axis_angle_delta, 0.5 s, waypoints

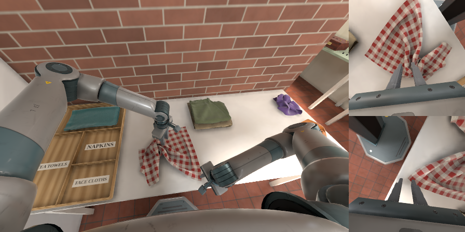R 272 -188 830, 15 5 -99, 92 35 16, 31. L 488 7 918, 1 0 -100, -85 53 -1, 31. Base. Head -7 51. Camera 131 -10 1574, 63 -7 -78, -11 -99 0

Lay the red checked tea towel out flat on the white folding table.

right position: -0.2 -0.2 0.6; rotation: 0.06 0.17 -0.98 11.3
left position: 5.6 -4.2 -0.2; rotation: 0.02 0.06 -1.00 16.1; gripper: 3.2
base: 0.0 0.0 0.0
